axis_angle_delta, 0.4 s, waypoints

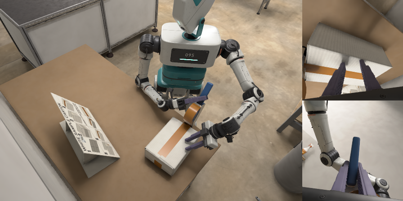R 338 95 1034, 14 83 54, 67 -48 57, 22. L 555 17 901, 0 -59 -81, 100 0 0, 40. Base. Camera 1043 -170 1853, -63 -2 -78, -7 100 3

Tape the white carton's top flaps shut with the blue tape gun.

right position: -0.8 0.7 0.4; rotation: -0.41 -0.86 0.30 0.5; gripper: 0.0
left position: -0.1 0.1 -1.1; rotation: 0.96 0.28 -0.06 1.2; gripper: 4.0
base: 0.0 0.0 0.0
